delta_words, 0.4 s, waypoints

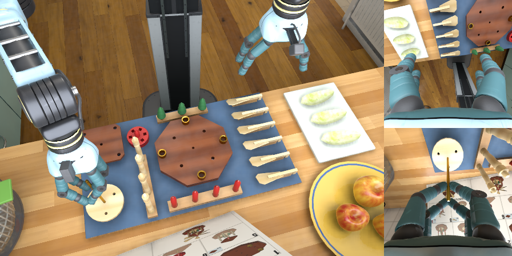R -208 573 191, 5 94 -33, 99 0 16, 0, tips 19 -8 131, 19 9 131, -19 6 130, -19 -6 130. L 170 480 450, 0 100 0, -100 0 -8, 112, tips 19 66 131, 19 -66 131, -19 -66 131, -19 66 131. Base. Camera 738, 0 86 51, 100 0 0

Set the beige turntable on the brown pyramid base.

R right 1 up 14 away 1 close 1t500510495i500484491m500486493r500514493 L right 0 tipaway 0
